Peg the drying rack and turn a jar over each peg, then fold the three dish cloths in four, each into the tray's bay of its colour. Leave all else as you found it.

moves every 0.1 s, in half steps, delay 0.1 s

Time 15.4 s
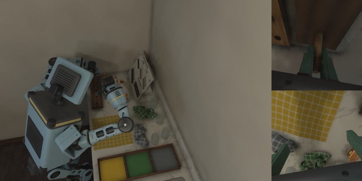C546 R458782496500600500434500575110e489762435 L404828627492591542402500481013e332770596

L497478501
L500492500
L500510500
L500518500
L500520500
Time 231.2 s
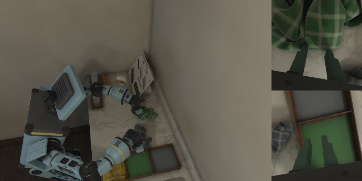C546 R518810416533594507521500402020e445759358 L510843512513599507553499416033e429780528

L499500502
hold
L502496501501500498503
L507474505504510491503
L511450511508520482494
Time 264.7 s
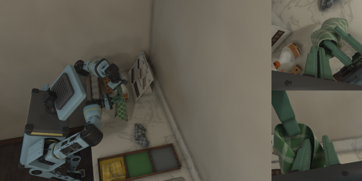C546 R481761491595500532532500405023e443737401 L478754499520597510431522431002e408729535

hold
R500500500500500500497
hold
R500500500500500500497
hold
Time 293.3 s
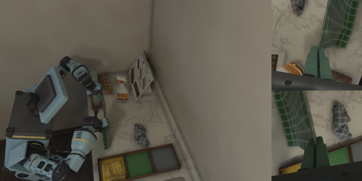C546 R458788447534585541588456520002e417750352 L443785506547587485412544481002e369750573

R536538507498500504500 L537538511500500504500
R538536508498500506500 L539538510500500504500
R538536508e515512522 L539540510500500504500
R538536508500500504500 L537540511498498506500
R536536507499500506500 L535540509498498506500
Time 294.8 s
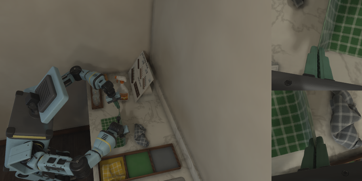C546 R484817453522590538593469521002e429766369 L471813512535592483407531480002e386765563

hold
hold
R503500499
L502500501
hold
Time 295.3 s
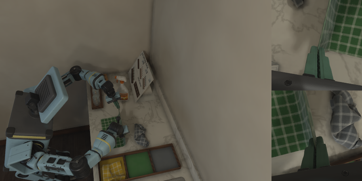C546 R484817453522590538593469521002e429766369 L470813512535592483407531480002e386765563

hold
hold
hold
hold
R487506495502500496500 L483508495502500496500e488494512
R473514491502500490500 L467516490502500490500e476492527
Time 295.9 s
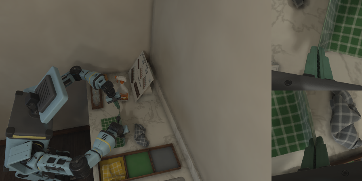C546 R484817453522590538593468521002e429766369 L470813512535592483407532480002e386766563

R465516490503500488500 L459516489503500488500
R463516489502500490500 L459516489502500490500
R465516490502500490500e486494466 L461516490502500490500
R467516490502500490500e487494470 L461520490502500490500
R469516491502500490500e488498471 L462520492502500490500
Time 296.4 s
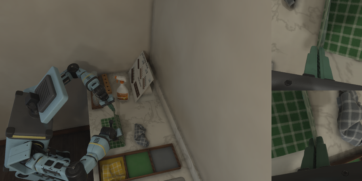C546 R475822450531586540589458520002e426765360 L460818509545588485411542481002e380765570

R472518490503500488500 L464520493503500488500
R471520492503500488500 L464524493503500488500
R473520493502500490500 L466526492502500490500
R475522492502500490500 L467528495502500490500
R475524492502500490500 L470528494502500490500e488508512
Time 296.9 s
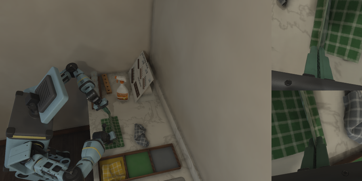C546 R467827448540581542584449519002e423766353 L450824507554583487416551482002e375767575

R473522491502500490500 L472528495502500490500
R475520492503500488500 L473528493504498491500
R476524494503500488500 L473532493504498491500
R476526494502500490500 L472530495502500490500
R476526494502500490500 L472528495502500490500
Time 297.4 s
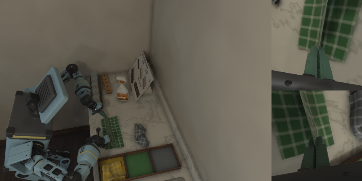C546 R460833447548576544578440518002e422771349 L442832505561578489421559483002e373772577

R478524495502500490500 L473528497502500490500
R485522496 L481528498
R491522496e500512500 L487528499502500496500
R495522496501502498500e501508503 L494526499
R497520497e501512503 L497522501
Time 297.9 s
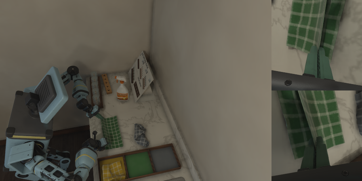C546 R456839446552573545575436517002e422777347 L437839504566574489425564483002e372778579

R499512497 L499512502
hold
R503500499
L501502503
R503500499498500499514 L501502503500500500514
R504498500498500499507 L504498502500500500507
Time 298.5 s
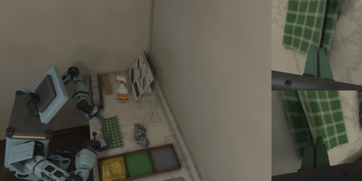C546 R455841445552572545575436516003e422778347 L436842504566574489425564483002e373780578

R506494501500500500506 L506494501500500500512
R508494501 L508494501
R508494501 L506494501
hold
R499496502 L500496500
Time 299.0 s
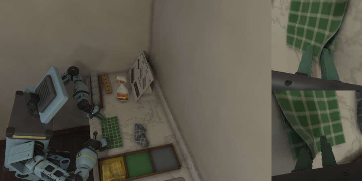C546 R457840446553572545575436516016e422778347 L438840504566574489425564483016e373779578

R487492499 L488492497
R476486494 L476486494
R471482492 L470478494500498500500e498482499
R470482494 L471470492499494502500e501478498
R468480493 L479460493493484506500e501476498
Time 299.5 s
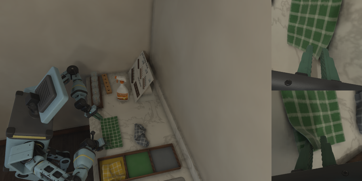C546 R452837444553572545575435516016e421777346 L433837503566574490425564482016e372777579

R471472492501504503500 L489450495488476508504e506474492
R480462491501516509500 L496458494487472510500e514478488
R489454495498524514503e506460518 L499470491487470510504e521482481
R502454501497528516500 L507478488485470509500e523482477
R512468503498530519504 L509488484485470509505e528494475
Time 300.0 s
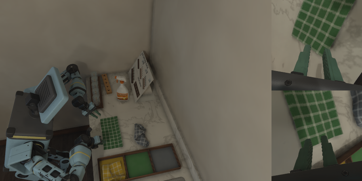C546 R446827443553576538580441507019e420771346 L431826501562578497428555458025e375772576

R516482503498530519500 L510496482485470509500e529500473
R520488504499530517505 L510498482487470510505
R524488506500530515500 L510494482485470509500
R522498505498530519504 L508500482485470509505
R524496506499530517500 L510496481485470509500
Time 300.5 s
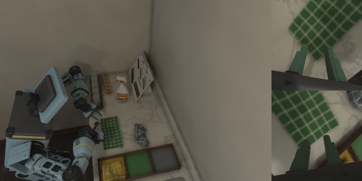C546 R451823444548585523588456482031e423764354 L433825496555584502440541432040e382771569

R525498507499530517504 L509496480487470510505
R525500507499530517500 L507496479487470510500
R526498505499530517505 L508498482486472507500
R524498506499528517500 L505500489491484505500
R523496508499528517504
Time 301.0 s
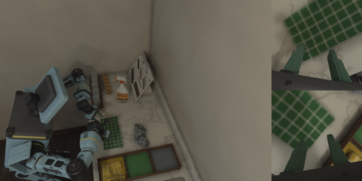C546 R459822446536593509585472455040e427763365 L435824491546588505458527413045e388772562

R523496508499530517500 L500500500500500500500
R521496507500528515500e507496529
R513498505501518509500e504494521
hold
hold
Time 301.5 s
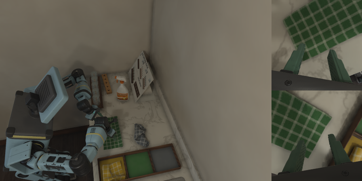C546 R463821447526596503577481440044e429763371 L435824491546588505458527413045e388772562

hold
hold
R506506518500512504500 L506506492496490500500e507496488
R509512534502524512500 L510510482491478501500
R510514543501528513500 L511512479489474500500
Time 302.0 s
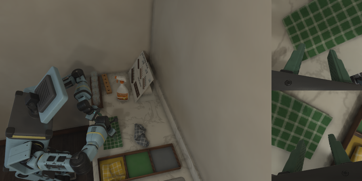C546 R464822450524597502574483435044e429763373 L436824489546589506463525411045e389772561

R510512543502530512500 L510512481489476500500
R511510546502530512500 L511510479489476500500
R509510545503530512500 L511512479489476500500
R510512543503530512500 L509514478489476500500
R512512542502528512500 L510512476489476500500
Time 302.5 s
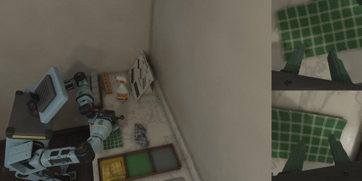C546 R466825462512599498554492416044e432766389 L439828484544589507485515402045e394775554

R512512544502528512500 L509512478489476500500
R512510544502530510500 L509514480489476500500
R513516545502530510500 L511514479489474500500
R512524544503528512500 L512516477491476501500
R507534534502520510500 L511522479491478501500
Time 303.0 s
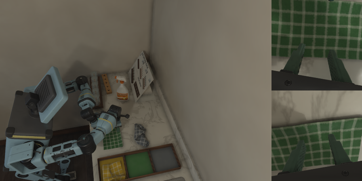C546 R470829474500600498529498404044e431771406 L442832478542590509509505401045e397779548

R503540523500512504500 L512528483492480499500
R501540513 L509530489494486499500
R501536507 L507528494
R498534504 L506526496498498499500
R498530504 L505526498e502506496
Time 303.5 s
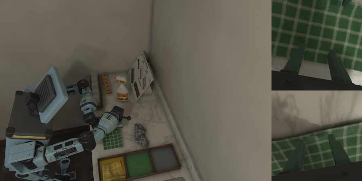C546 R470839478496600499522500402044e429778416 L444839474541591509521500402045e400784543

R499518502 L503516499e501500498
L500504500
hold
hold
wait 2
R500504500 L500504500
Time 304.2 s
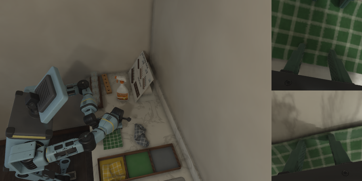C546 R470843479497600499522500402044e429780416 L445842474542591509522500402045e400785543

R500508500 L500508500
R500512500 L500510500
R500510500 L501510498
hold
hold
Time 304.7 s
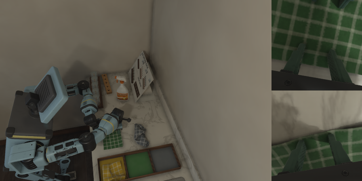C546 R470845479497600499522500402044e429782416 L445844474541591509522500402045e400786542

hold
hold
hold
R498500499
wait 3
R500504500 L500506500
R500508500 L500510500
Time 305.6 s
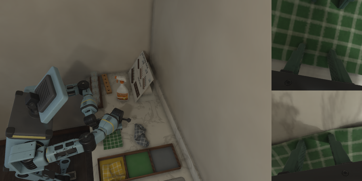C546 R470845479497600499522500402044e429782416 L445844474542591509522500402045e400787542

hold
hold
R500506500500500500494 L500510500500500500494
hold
hold
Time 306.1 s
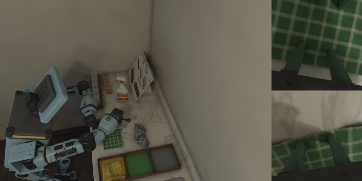C546 R470845479497600499522500402044e429782416 L445844474542590509522500402039e400787542

hold
R500506500499500502495 L500510500501500503494
hold
hold
hold
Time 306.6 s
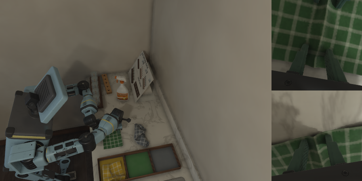C546 R470845479497600499522500402033e429782416 L445844474542590509522500402033e400787542

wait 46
R500506500500500500494 L499510502499500502495
hold
L500510500499500502497
hold
R501506498500500500494 L500508500501500503497
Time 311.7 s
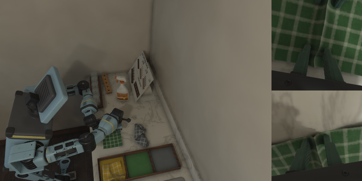C546 R470845479497600499522500402028e429782416 L445844474542590509522499402026e400787542

hold
L500510500500500500497
R500506500
R500506500499500502495 L499508502499500502497
hold
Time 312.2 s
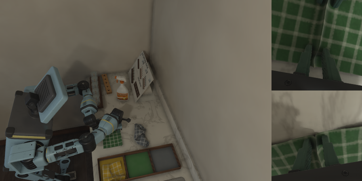C546 R470845479497600499522500402017e429782415 L445844474542590509522500402018e400787542

L502510501501502503497
hold
R500506500500500500494 L499508502500500500496
hold
hold
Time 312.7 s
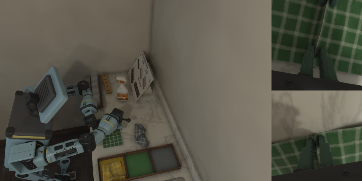C546 R470845479497600499522500402011e429782415 L445844474542590509521500402012e400787542

hold
R500506500500500500497 L501510503501500503497
R500506500500500500504 L501510503501500503504
hold
hold
R501506498499500502490 L499510502500500500490
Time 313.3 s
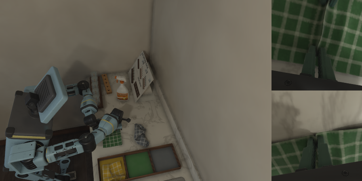C546 R470845479497600499522500402007e429782415 L445844474542590509521500402008e400787542

hold
L500510500
L500510500501500503500
hold
hold
hold
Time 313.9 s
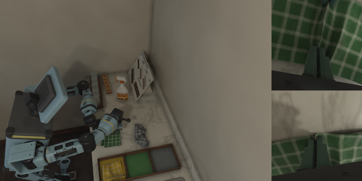C546 R470845479497600499522500402004e429782415 L445844474542590509521500402003e400787542

hold
R501490498 L500492500
R499476497 L497476501
R496464498 L497464501
R496462500 L496462500
R497462501 L496462498
R498462499 L496464498
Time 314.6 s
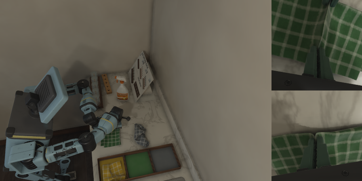C546 R469837478497600499522500402004e429777414 L444836474542590509521500402003e400783543

R496464500 L498464499
R496462500 L498462499
R497462501 L498462499
R498466499 L496466498
R498480499 L498480499
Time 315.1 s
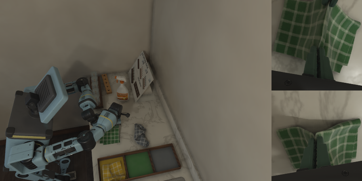C546 R468828478497600499522500402004e429772414 L444827474542591509521500402003e400778543

hold
hold
hold
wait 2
R502480496500506500500 L500480500500504500500
R503458493501512498500 L500460500500510500500
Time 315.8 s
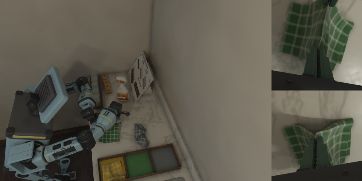C546 R468825478497600499522500402004e429771413 L443824474542591509521500402003e400777543

R504450491501514498500 L499452502501514498500
R502454490501514498500 L501456503501516498500e492474514
R505458489501516498500 L504458502501516498500e493476512
R505460487501518498500e496474490 L504462502501516498500e493482512
R505464487501518498500e497472488 L505466504502518496500e490482513
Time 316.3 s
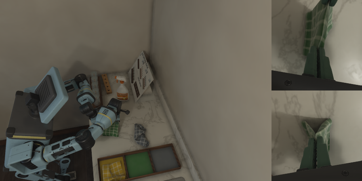C546 R469813475498600500508500400004e428764410 L444812474544590504507500400003e398770546

R506468485502520496500 L505472504502520496500
R507474483502522496500 L507478503501522498500
R508476482502522496500 L512478503502522496500
R510478481502524496500 L514480504502524496500
R514478478502528494500 L516482503502528494500
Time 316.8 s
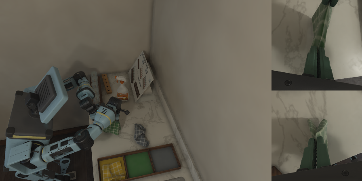C546 R471805472501600501490502400004e428759407 L446805475546589497490502401003e396768549

R515480476504530495500 L521484502502530494500
R517480475504530495500 L523486501504530495500
R519482476504532495500 L526488500505532493500
R519486476505532493500 L530490502505532493500
R519488476505532493500 L530490500505532493500
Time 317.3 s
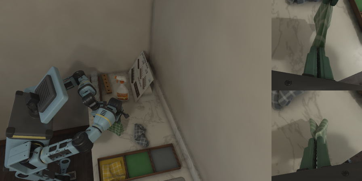C546 R475799465507600504463506407004e428756400 L452801475549586486463506407003e394768552

R519488476505532493500 L532490496505532493500
R518490477505530493500 L532490496505530493500
R517492477505528493500 L529492497506528496500
R516494478506526496500 L529494499506526496500
R515496480506526496500 L530494500507526494500
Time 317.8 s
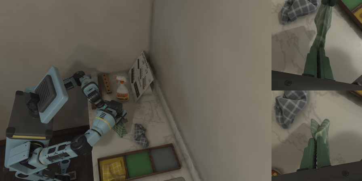C546 R480797459514599506439513422004e428754393 L460798475548585477439513422003e395770551

R517496481507526494500 L531494498507526494500
R517496481507526494500 L532494496507526494500
R516496483506526496500 L532496496507526494500
R516496483506524496500 L535496495506524496500
R518498484507524494500 L535496495506524496500
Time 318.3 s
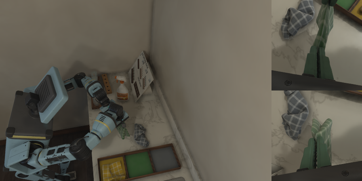C546 R484795454520598508423520440004e428753388 L469797474545584471423521440003e397770548

R518498484507524494500 L535496495507524494500
R518500484507524494500 L535496495509522495500
R520500484509522495500 L535494495509522495500
R519502486509522495500 L535494493509522495500
R518502488506520496500 L535496493507520494500
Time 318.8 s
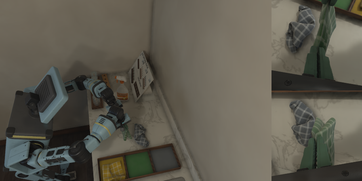C546 R489795450526596510413528460004e428753384 L479796473542585467413527460003e400770540

R510502491503512497500 L521496496504512495500
hold
hold
hold
hold
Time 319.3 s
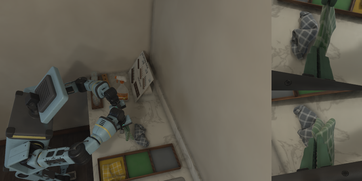C546 R491795448529595510410531469004e428754382 L483795472541584465410531469003e401770535

hold
hold
hold
hold
hold
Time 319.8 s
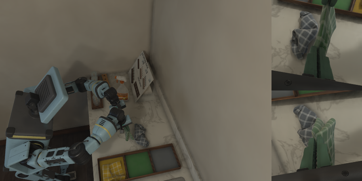C546 R491795448529595510410531469004e428754382 L483795472541584466410531469003e401770535

hold
hold
hold
hold
hold
